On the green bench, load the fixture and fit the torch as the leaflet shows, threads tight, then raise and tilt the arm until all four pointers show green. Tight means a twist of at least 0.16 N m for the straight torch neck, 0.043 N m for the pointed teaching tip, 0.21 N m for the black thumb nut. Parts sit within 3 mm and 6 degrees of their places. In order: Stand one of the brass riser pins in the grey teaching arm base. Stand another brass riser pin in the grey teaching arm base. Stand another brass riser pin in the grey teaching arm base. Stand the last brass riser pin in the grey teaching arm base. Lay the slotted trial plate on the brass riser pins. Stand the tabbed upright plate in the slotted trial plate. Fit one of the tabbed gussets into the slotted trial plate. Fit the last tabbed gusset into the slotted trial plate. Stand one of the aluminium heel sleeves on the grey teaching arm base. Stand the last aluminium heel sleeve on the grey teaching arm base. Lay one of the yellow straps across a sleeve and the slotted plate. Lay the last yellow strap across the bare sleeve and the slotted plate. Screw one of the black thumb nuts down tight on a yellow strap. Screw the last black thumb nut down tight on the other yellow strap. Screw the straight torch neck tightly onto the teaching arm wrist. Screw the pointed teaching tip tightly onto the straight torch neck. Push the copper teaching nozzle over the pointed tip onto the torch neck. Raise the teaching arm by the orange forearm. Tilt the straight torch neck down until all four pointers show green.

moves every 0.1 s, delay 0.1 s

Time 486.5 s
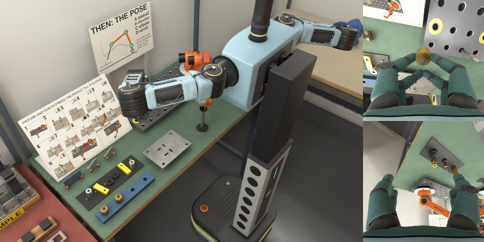C545 R601734618451587506488500401112t519434631i519566631m481566631r481434631e672674553 L451750516501600499555501584021t519518630i519481631m481494626r481505626e459665444

L501498573502503501500
L501498573502503501500i500530485m500514492r500486492
L501498573502503501500t500482493i500529486m500513493r500487493
L501498573t500483493i500528487m500512493r500488493
L500501571501502500500i500527488m500511494r500489494
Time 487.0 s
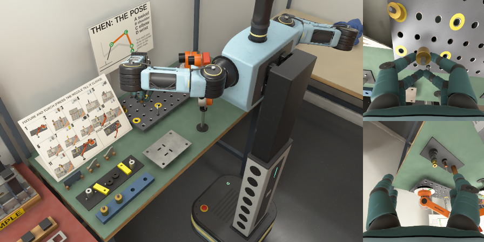C545 R601734619451587506488500401112t519434631i519566631m481566631r481434631e672675553 L452749548500600499558501581021t519518630i519481631m481494627r481505626e455665475

L501509563501502500500t500484494
L501518551502502501500
L500525531502502501500
L499526514
L498518503
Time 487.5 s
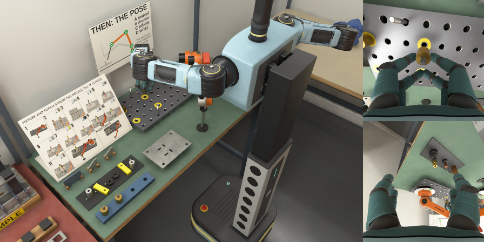C545 R602734619451587506488500401112t519434631i519566631m481566631r481434631e672675553 L453756571501600498561501580021t519518630i519481631m481494627r481505626e463672499

L498509499
hold
hold
hold
hold
hold
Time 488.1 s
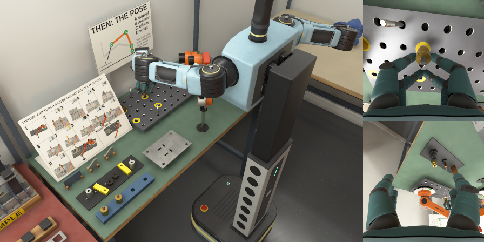C545 R602734619450587506488500401112t519434631i519566631m481566631r481434631e672675553 L452759571500600500561500579021t519518630i519481631m481494627r481505626e464675501

L500499498
hold
L500499498
L500499497
hold
L500499497
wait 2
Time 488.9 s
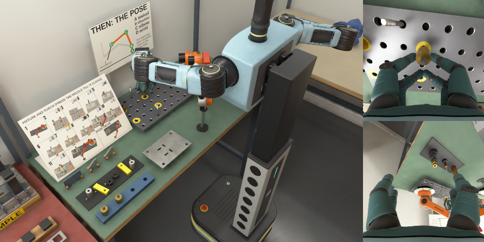C545 R602734619450587506488500401112t519434631i519566631m481566631r481434631e672675553 L452759571500600500561500579021t519518630i519481631m481494627r481505626e464675501

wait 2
L501501499500500501500
L501502499
L501502499
L500502499
L500503498
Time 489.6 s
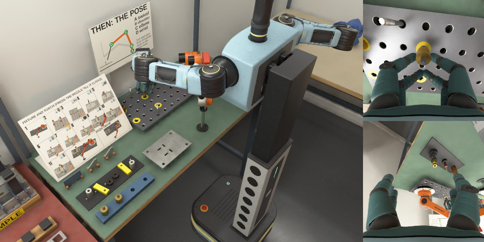C545 R602734619450587506488500401112t519434631i519566631m481566631r481434631e672675553 L452760571500600499561501579021t519518630i519481631m481494627r481505626e464675501

L500505498
L500506498
L501506499
L500506499
L500506499
